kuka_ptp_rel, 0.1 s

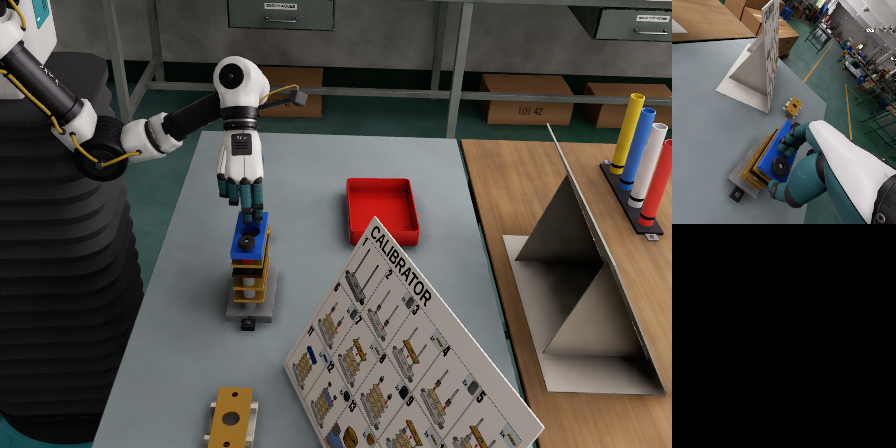R joints 25 -6 94 -47 -112 71, 455 -300 965, 0 0 -100, 2 -100 0, 42, tips 15 18 124, 24 75 126, 6 75 125, -10 41 66, -21 39 59. Torso joints 400. Base. Camera 498 -1347 1683, 8 81 -58, 100 -8 3

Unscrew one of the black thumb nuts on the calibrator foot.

GRIP(32.0)
